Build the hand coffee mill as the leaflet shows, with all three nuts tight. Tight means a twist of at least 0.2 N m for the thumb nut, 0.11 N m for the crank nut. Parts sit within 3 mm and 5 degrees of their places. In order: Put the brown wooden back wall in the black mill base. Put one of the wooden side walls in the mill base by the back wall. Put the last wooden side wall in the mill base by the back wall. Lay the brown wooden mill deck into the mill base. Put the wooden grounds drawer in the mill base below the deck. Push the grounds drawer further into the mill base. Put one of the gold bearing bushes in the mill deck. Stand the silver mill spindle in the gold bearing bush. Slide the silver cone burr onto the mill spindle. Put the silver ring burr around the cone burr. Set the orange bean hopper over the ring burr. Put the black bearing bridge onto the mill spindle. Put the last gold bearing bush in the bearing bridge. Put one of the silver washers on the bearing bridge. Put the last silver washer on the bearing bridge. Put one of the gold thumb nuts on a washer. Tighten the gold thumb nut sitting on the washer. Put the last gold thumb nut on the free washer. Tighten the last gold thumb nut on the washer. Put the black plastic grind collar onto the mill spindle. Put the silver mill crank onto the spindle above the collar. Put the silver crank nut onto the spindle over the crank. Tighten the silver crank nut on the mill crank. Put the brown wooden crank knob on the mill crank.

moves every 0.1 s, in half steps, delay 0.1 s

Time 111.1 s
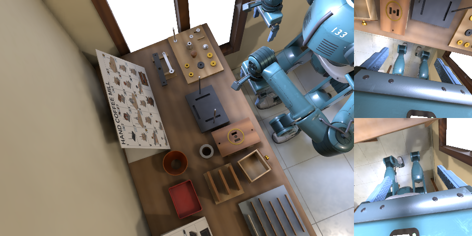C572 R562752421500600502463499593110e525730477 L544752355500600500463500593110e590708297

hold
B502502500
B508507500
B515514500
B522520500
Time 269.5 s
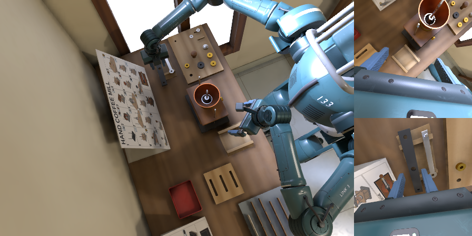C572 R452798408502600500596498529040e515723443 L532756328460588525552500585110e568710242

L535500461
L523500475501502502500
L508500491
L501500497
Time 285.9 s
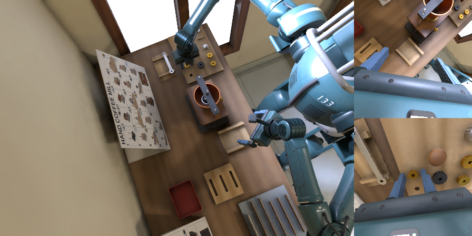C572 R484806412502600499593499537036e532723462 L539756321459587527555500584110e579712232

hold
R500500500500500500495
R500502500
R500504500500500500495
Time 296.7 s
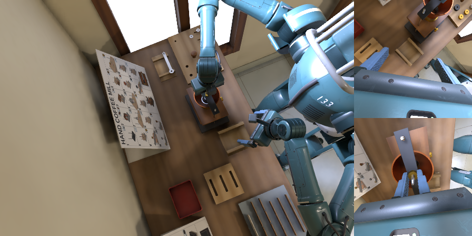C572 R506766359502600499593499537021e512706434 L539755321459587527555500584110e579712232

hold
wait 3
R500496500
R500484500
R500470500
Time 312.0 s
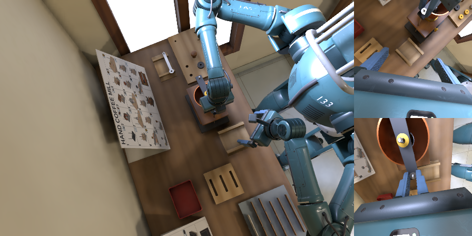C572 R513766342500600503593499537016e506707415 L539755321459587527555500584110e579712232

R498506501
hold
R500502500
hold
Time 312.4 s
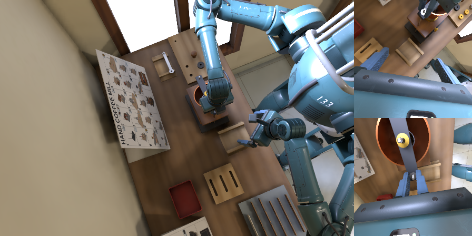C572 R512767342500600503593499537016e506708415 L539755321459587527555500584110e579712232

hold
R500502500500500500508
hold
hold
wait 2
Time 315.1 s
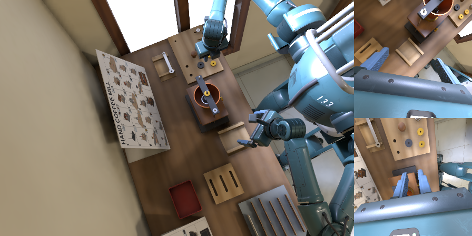C572 R508760397497599511593499537024e531715460 L539756321459587527555500584110e579712232

R481528580
R482534577503500501500
R485534578
R487534581
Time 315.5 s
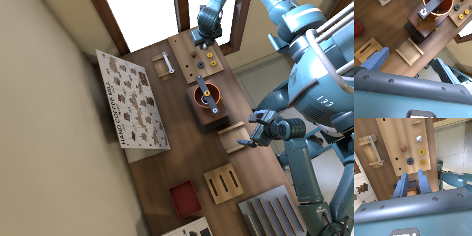C572 R505766414497599513593498537024e544721470 L539755321459587527555500584110e579712232

R489536582e563528526
R489538582e562528520
R490538579e553522516
R487536574e545514511
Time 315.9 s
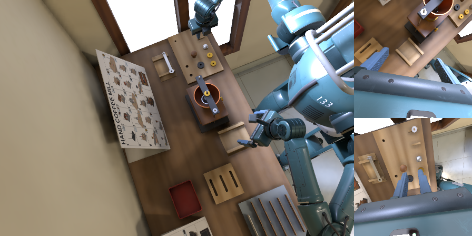C572 R502774432497599513593498537024e558727475 L539755321459587527555500584110e579712232

R490538575
R492536574
R493540564
R491544549
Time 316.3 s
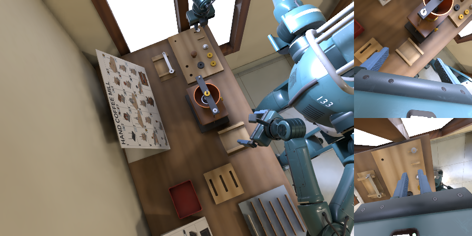C572 R500783448497599513593498537024e567730478 L539755321459587527555500584110e579712232

R493546536
R495548531
R496546525e502506499
R498542520
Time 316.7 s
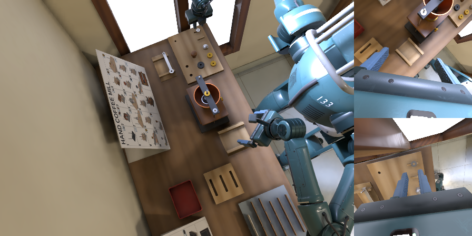C572 R499793456497599514593498537024e569729478 L539755321459587527555500584110e579712232

R499534514
R501528506
R501524502
R500522500
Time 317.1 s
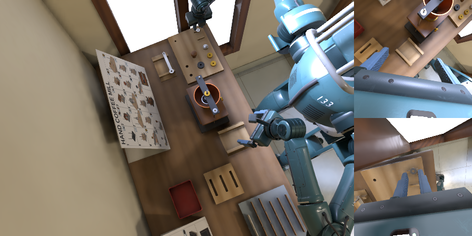C572 R498801459497599513593498537024e569730478 L539756321459587527555500584110e579712232

R498518501
R500512500
R500504500
hold
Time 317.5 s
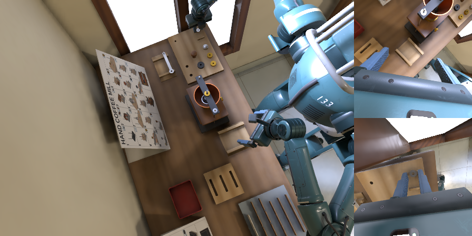C572 R498804459497599513593498537024e568729478 L539755321459587527555500584110e579712232

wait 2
R498502501
hold
R499504498
R499504498
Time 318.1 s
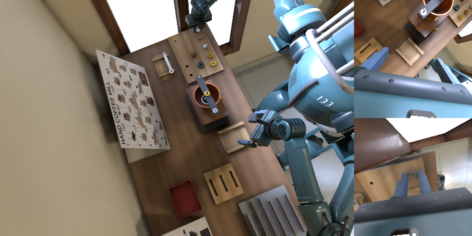C572 R498804459496599513593498537024e568729478 L539755321459587527555500584110e579712232

R498504501
hold
R500504500
R500506500
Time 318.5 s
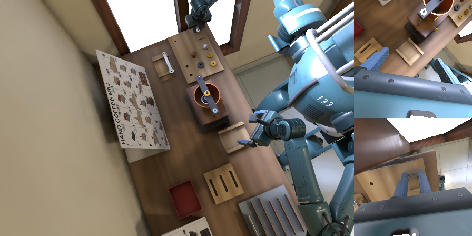C572 R498805459496599514593498537024e567729478 L539755321459587527555500584110e579712232

R500506500
R500504500
R502504499
R500500500
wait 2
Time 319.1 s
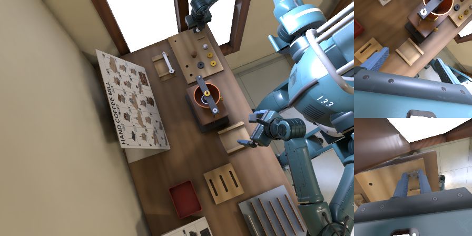C572 R498806459496599514593498537024e567729478 L539756321459587527555500584110e579712232

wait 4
R502502499
R502502499500500500497
hold
hold
R500502500500500500497
hold
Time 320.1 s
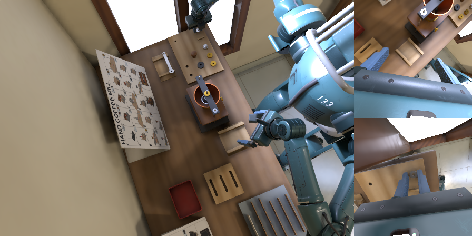C572 R498806459496599514593498537021e567729478 L539755321459587527555500584110e579712232

R501502502500500500497
hold
R501502502500500500497
hold
hold
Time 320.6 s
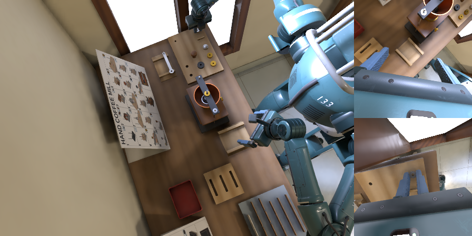C572 R498806459496599513593499537016e567729478 L539756321459587527555500584110e579712232

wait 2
R500498500
R501494502
R500486500
R501476497
R499468494
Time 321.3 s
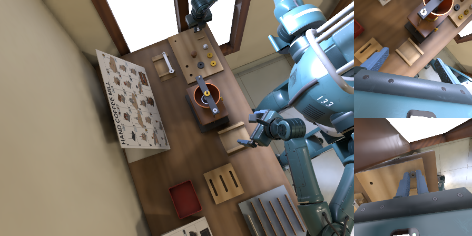C572 R498804459496599513593499537016e568729478 L539755321459587527555500584110e579712232

R499462489
R497452479
R497442470
R498434464
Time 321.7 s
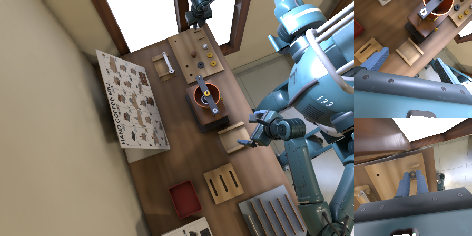C572 R498794456496599513593499537016e569729478 L539755321459587527555500584110e579712232

R499434462e487504498
R501440458
R503450450
R503458434
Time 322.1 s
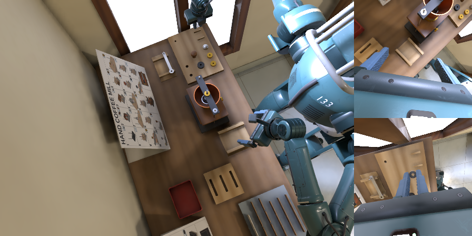C572 R498780447496599513593499537016e566729477 L539755321459587527555500584110e579712232

R502466423
R502472418
R504474419
R506470418
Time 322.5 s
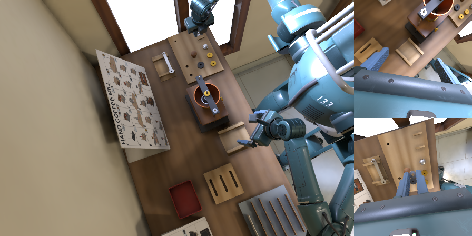C572 R499773430496599514593499537016e557726475 L539755321459587527555500584110e579712232

R506468418
R503468417
R502468418e437468462
R502470418e437464458
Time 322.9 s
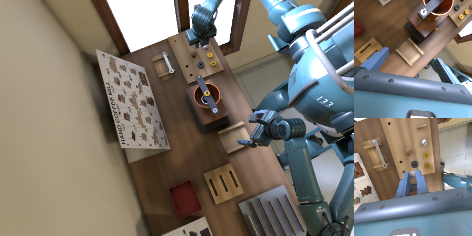C572 R500766412496599514593499537016e543722469 L539755321459587527555500584110e579712232

R504472419e438466452
R503476420e442470450
R499480425e447470447
R495486431
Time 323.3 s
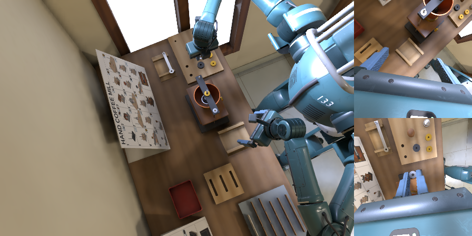C572 R500760394496599514593499537016e529714459 L539756321459587527555500584110e579712232

R495494438
R495498438
R495500443
R498506460
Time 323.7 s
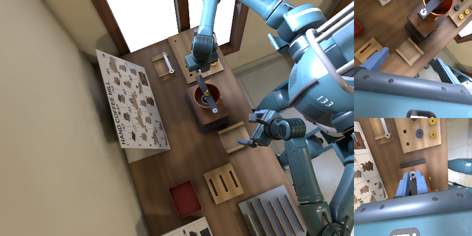C572 R499759381496599514593498537016e520710447 L539755321459587527555500584110e579712232

R501512477
R500516491
R499514498
R498510501
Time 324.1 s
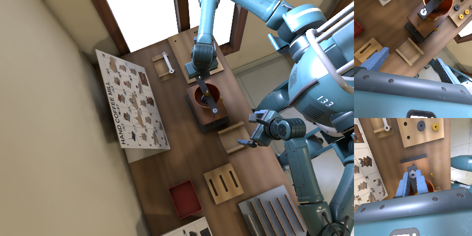C572 R499761376496599514593499537016e516709442 L539755321459587527555500584110e579712232

hold
hold
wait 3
R499500503
hold
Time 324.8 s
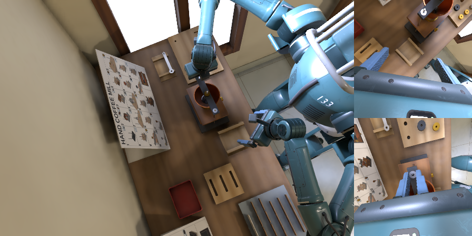C572 R499762376496599513593499537016e516710442 L539755321459587527555500584110e579712232

R500502500
R500502500
R498504501
R500504500
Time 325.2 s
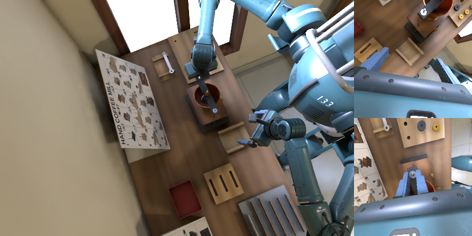C572 R499763376496599513593499537016e516710443 L539755321459587527555500584110e579712232

R500504500
hold
R498504501
hold
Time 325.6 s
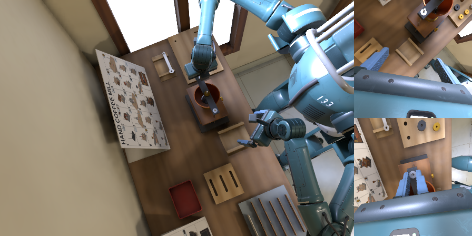C572 R499763376496599513593499537016e516710443 L539755321459587527555500584110e579712232

R500500500
hold
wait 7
R499498498
hold
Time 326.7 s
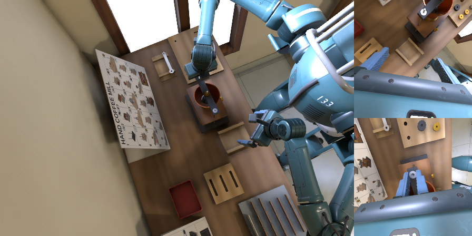C572 R499763376496599513593499537016e516710443 L539755321459587527555500584110e579712232

R498500497
hold
R500502500
R500504500
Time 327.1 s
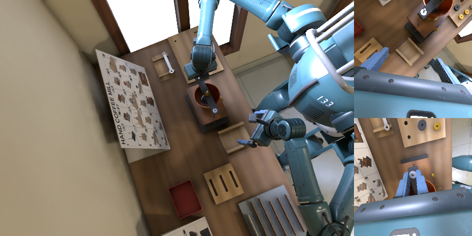C572 R498763376496599513593499537016e516710442 L539755321459587527555500584110e579712232

R500504500
R500504500
R500506500
R500506500
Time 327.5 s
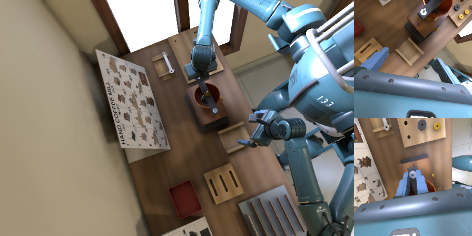C572 R499764376496599513593499537016e516710442 L539755321459587527555500584110e579712232

R500504500
R500506500
R500508500
R500506500
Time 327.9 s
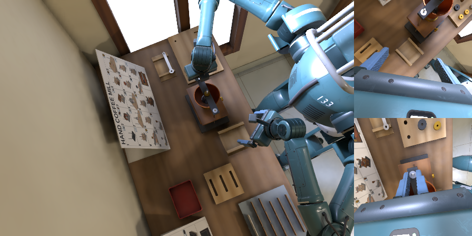C572 R499765376496599513593499537016e516711442 L539755321459587527555500584110e579712232

R500506500
R500506500
hold
R499502498
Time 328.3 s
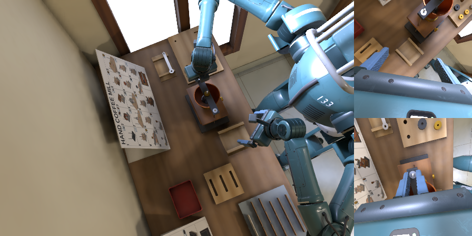C572 R499766376496599514593499537016e516711442 L539755321459587527555500584110e579712232

hold
hold
R500500500500500500509
hold
hold
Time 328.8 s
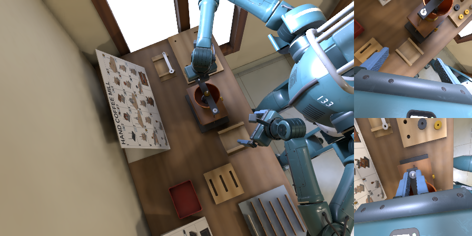C572 R499766376496599514593498537020e516712442 L539755321459587527555500584110e579712232

hold
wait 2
R500496500
R500490500
R500482500
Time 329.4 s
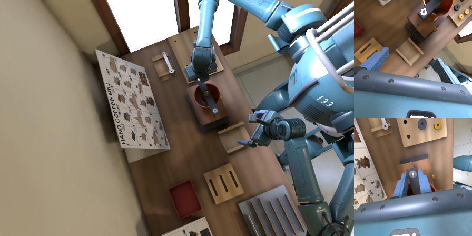C572 R498766376496599514593499537025e516711442 L539755321459587527555500584110e579712232

R501478502
R505476509
R506478519
R513486534
